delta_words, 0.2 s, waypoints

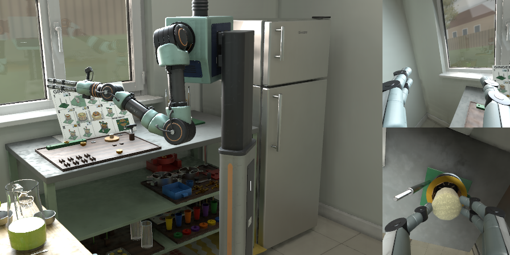R -88 448 2550, 0 100 0, 53 0 85, 48, tips 0 -33 145, 12 32 146, -12 33 146. L -519 276 1741, -91 -8 41, 39 18 90, 126, tips 0 75 145, 12 -74 147, -12 -74 147. Base. Camera 650, 0 26 97, 100 1 0

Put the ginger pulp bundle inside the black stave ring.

R down 30 close 15t500516496i500488497m500488498 L right 0 tipaway 0 B500500500
